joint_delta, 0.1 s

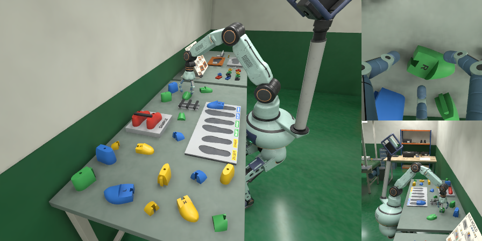R joints 56 26 92 18 58 -106, 305 -418 44, 7 6 -100, 76 64 9, 80, tips 0 -48 146, 41 24 146, -42 24 146. Torso joints 120. Base. Camera 755 798 598, -26 -80 -54, -95 31 -1

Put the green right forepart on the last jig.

R496513514506472493501t500500500i500500500m500500500
